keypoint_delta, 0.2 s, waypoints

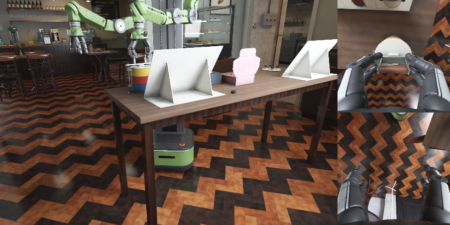R -585 107 1475, 0 100 0, 67 0 -74, 126, tips 18 -74 147, 18 74 147, -18 74 147, -18 -74 147. L -168 129 1324, 0 100 0, -86 0 -51, 49, tips 18 33 146, 18 -33 147, -18 -42 147, -18 41 147. Base. Camera 1160, -1 34 94, 100 2 0

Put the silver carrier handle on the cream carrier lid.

R500500499t500500500i500500500m500500500r500500500 L502509499496500498504500503t500500500i500500500m500546486r500455486 B500500500
